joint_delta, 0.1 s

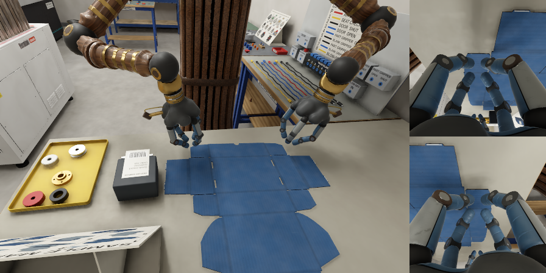R joints 67 51 -106 117 58 -83 -81, 526 -152 65, 0 26 -97, -70 68 19, 25, tips 0 -23 179, 22 0 179, 0 22 179, -22 0 179. L joints 71 68 -114 115 69 -68 -86, 529 244 65, 0 -26 -97, 71 68 -18, 24, tips 0 22 179, 22 0 179, 0 -22 179, -22 0 179. Torso joints 501. Base. Camera 1075 -183 549, -76 12 -64, 10 99 6

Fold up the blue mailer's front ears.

R506486475471479527487501t500500500i500500500m500501501r500500500 L495480480469482519481501i501500501m500500500r500500500 B500500500
